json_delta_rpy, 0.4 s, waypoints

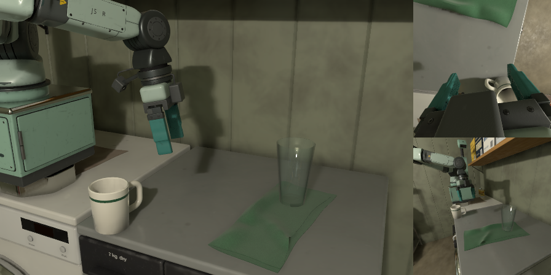R 420 -8 180, 19 5 -98, 29 -96 1, 94. Camera 820 -673 440, -41 86 -31, 90 43 0

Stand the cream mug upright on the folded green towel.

{"arm": {"position": {"x": -95.8, "y": -91.3, "z": -42.3}, "rotation": {"roll": -2.9, "pitch": 10.8, "yaw": 13.2}}}
